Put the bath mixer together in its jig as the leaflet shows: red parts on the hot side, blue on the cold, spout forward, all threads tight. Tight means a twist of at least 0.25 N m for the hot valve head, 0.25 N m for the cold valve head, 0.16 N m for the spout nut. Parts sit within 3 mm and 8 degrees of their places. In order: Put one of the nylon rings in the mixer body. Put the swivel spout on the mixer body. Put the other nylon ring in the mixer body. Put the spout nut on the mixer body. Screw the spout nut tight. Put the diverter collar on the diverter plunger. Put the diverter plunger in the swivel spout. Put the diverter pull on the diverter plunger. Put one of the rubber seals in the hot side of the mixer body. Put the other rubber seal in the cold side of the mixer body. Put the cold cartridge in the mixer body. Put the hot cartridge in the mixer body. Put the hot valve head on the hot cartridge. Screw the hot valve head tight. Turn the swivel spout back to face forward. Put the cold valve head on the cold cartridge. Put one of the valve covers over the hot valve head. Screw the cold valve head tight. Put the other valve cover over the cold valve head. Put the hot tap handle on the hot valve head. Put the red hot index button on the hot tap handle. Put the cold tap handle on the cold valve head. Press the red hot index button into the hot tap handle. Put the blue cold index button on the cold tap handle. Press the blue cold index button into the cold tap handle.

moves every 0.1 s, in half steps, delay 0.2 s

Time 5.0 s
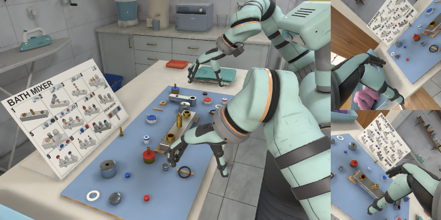C530 R529578429500600500408500539081t513490603i518589604m503589605e586533487 L515584341500600500592500461080t513510603i518411604m503410605e566584281

Lm500501500
Li498500500m500513500
Li497500500m500540488
Li496500500m501546471
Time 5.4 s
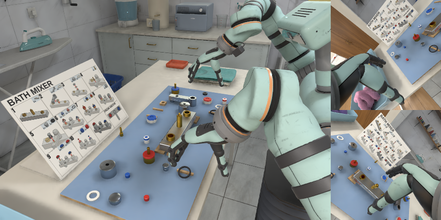C530 R529578429500600500408500539081t513490603i518589604m503589605e586533487 L515584341500600500592500461080t513510603i517411604m504414605e566584281

Li497500500m502534461
Lm502515470
hold
Lm500501495
